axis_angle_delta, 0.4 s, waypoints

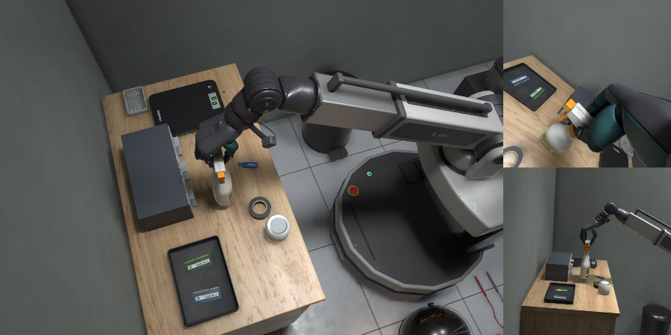R 748 -94 1015, 1 1 -100, 100 1 1, 18, tips 16 29 122, 19 63 123, 4 61 123, -12 60 119, -28 58 108. Camera 802 340 1859, -13 -42 -90, -95 31 0

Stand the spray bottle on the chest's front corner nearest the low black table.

position: -1.9 4.5 3.6; gripper: 0.3; thumb: 0.0 3.4 -1.7; index: 0.1 -2.3 -0.8; middle: 0.1 -1.0 -0.4; ring: 0.0 -0.4 -0.1; little: 0.0 0.0 0.0
